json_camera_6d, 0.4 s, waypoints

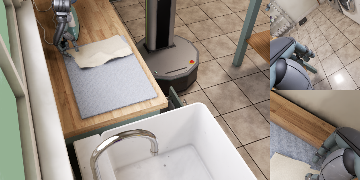R -318 -193 1499, 50 63 60, -80 60 4, 14, tips 18 33 148, 18 78 149, 8 52 88, -12 48 78, -25 47 71. L 730 -387 1517, 3 68 74, -34 -68 64, 114, tips 18 13 147, 25 -124 148, 5 -124 149, -15 -125 145, -33 -123 122. Camera 1879, -3 -68 -73
{"right": {"position": [-0.318, -0.193, 1.499], "rotation": [0.334, 0.500, -0.799, -0.802, 0.597, 0.039], "gripper": 0.014, "thumb": [0.018, 0.033, 0.148], "index": [0.018, 0.078, 0.149], "middle": [0.008, 0.052, 0.088], "ring": [-0.012, 0.048, 0.078], "little": [-0.025, 0.047, 0.071]}, "left": {"position": [0.730, -0.387, 1.517], "rotation": [-0.939, 0.272, -0.211, -0.343, -0.685, 0.643], "gripper": 0.114, "thumb": [0.018, 0.013, 0.147], "index": [0.025, -0.124, 0.148], "middle": [0.005, -0.124, 0.149], "ring": [-0.015, -0.125, 0.145], "little": [-0.033, -0.123, 0.122]}}

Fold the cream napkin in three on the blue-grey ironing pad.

{"right": {"position": [-0.286, -0.233, 1.476], "rotation": [0.554, 0.498, -0.667, -0.768, 0.615, -0.179], "gripper": 0.014, "thumb": [0.018, 0.033, 0.148], "index": [0.018, 0.078, 0.149], "middle": [0.008, 0.052, 0.088], "ring": [-0.012, 0.048, 0.078], "little": [-0.025, 0.047, 0.071]}, "left": {"position": [0.730, -0.387, 1.518], "rotation": [-0.939, 0.272, -0.212, -0.343, -0.684, 0.644], "gripper": 0.114, "thumb": [0.018, 0.013, 0.147], "index": [0.025, -0.124, 0.148], "middle": [0.005, -0.124, 0.149], "ring": [-0.015, -0.125, 0.145], "little": [-0.033, -0.123, 0.122]}}
